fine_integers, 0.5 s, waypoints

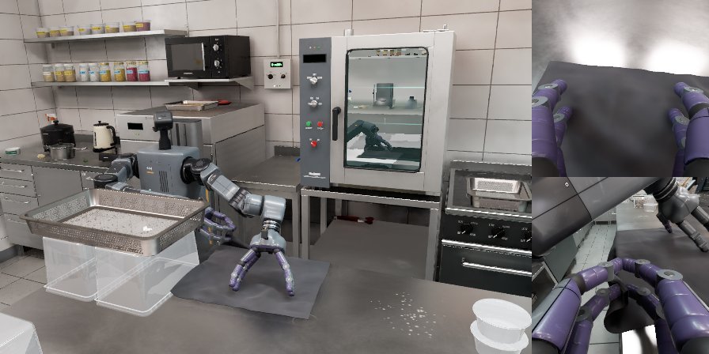R 475 594 62, 3 95 -30, 100 -3 0, 0, tips 22 -3 176, 22 9 177, -22 13 176, -22 -5 176. L 742 849 30, 71 14 -69, 19 -98 0, 151, tips 22 88 176, 22 -88 176, -22 -87 176, -22 88 176. Camera 1787 1348 705, -88 -40 -27, -41 91 -3
47455,59358,6235,-14542,-14072,-10719,0,2211,-328,17612,2211,880,17707,-2211,1255,17646,-2211,-535,17633,74183,84859,3037,-28066,-2696,-12035,15130,2211,8761,17587,2211,-8785,17598,-2211,-8686,17592,-2211,8756,17599

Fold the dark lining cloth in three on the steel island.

48637,59402,6128,-14545,-14071,-10709,0,2211,2623,15719,2211,-3390,14851,-2211,-3063,14912,-2211,3523,14789,79518,84976,3159,-26790,-2652,-14294,15130,2211,8718,17593,2211,-8776,17605,-2211,-8493,17686,-2211,8594,17600
